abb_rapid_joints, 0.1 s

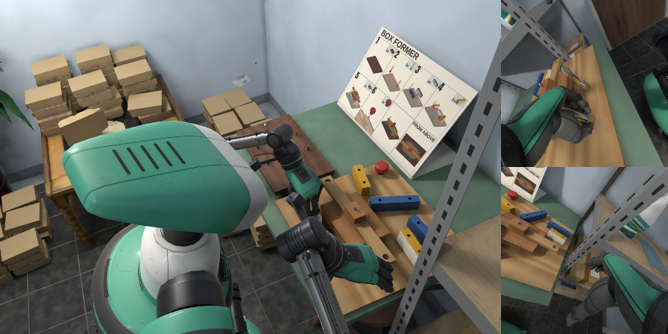R joints 115 53 -68 142 81 -103 85, 381 -104 1005, 0 0 -100, 100 0 0, 96, tips 15 -12 123, 21 106 124, 4 106 125, -13 107 122, -28 104 102. L joints 5 55 13 135 84 -83 -28, 382 221 830, 0 0 -100, -44 90 0, 16, tips 16 -30 124, 24 -61 125, 6 -63 125, -10 -40 60, -21 -40 55. Torso joints 155. Base. Camera 165 -477 1743, 9 70 -71, 98 -20 -8
T_ROB_R: MoveAbsJ [115.2,52.5,-67.7,141.7,81.3,-102.8,85.1], vmax, fine, tool0;
T_ROB_R: g_MoveTo 96.0;
T_ROB_R: Set_thumb [14.9,-12.0,123.1];
T_ROB_R: Set_index [21.1,105.7,124.2];
T_ROB_R: Set_middle [4.0,106.2,125.3];
T_ROB_R: Set_ring [-12.5,106.7,121.6];
T_ROB_R: Set_little [-28.2,104.4,102.2];
T_ROB_L: MoveAbsJ [4.6,54.8,13.2,135.5,83.6,-82.5,-28.1], vmax, fine, tool0;
T_ROB_L: g_MoveTo 16.4;
T_ROB_L: Set_thumb [15.5,-30.4,123.7];
T_ROB_L: Set_index [24.3,-60.9,124.6];
T_ROB_L: Set_middle [5.8,-62.8,124.9];
T_ROB_L: Set_ring [-9.7,-39.8,60.0];
T_ROB_L: Set_little [-21.1,-39.6,54.6];
Set_torso [155.3];
Set_base [0.0,0.0,0.0];

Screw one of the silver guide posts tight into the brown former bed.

T_ROB_R: Set_index [21.1,105.6,124.3];
T_ROB_R: Set_ring [-12.6,106.7,121.6];
T_ROB_L: MoveAbsJ [6.6,55.7,13.7,135.8,85.4,-83.7,-26.7], vmax, fine, tool0;
T_ROB_L: g_MoveTo 1.4;
T_ROB_L: Set_thumb [17.5,-53.4,115.7];
T_ROB_L: Set_index [22.3,-50.7,121.1];
T_ROB_L: Set_middle [5.8,-49.8,119.9];
T_ROB_L: Set_ring [-9.7,-40.8,57.0];
T_ROB_L: Set_little [-20.9,-39.8,53.2];
Set_base [0.0,0.1,0.0];
